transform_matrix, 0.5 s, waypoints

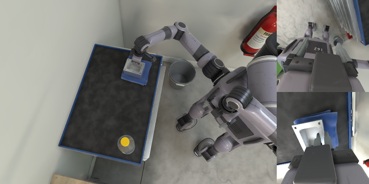R 345 -560 69, 9 -13 -99, -77 -64 1, 14. L 274 -56 293, 0 0 -100, 0 -100 0, 94. Camera 655 -55 1070, -20 -31 -93, -84 54 0
right matrix: 0.632 -0.769 0.092 0.345 -0.758 -0.639 -0.133 -0.560 0.161 0.014 -0.987 0.069; gripper: 0.014
left matrix: 1.000 0.000 -0.001 0.274 0.000 -1.000 0.000 -0.056 -0.001 0.000 -1.000 0.293; gripper: 0.094

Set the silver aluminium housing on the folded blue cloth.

right matrix: 0.631 -0.769 0.100 0.345 -0.759 -0.639 -0.127 -0.560 0.162 0.004 -0.987 0.057; gripper: 0.000
left matrix: 1.000 0.000 0.000 0.274 0.000 -1.000 -0.001 -0.055 0.000 0.001 -1.000 0.293
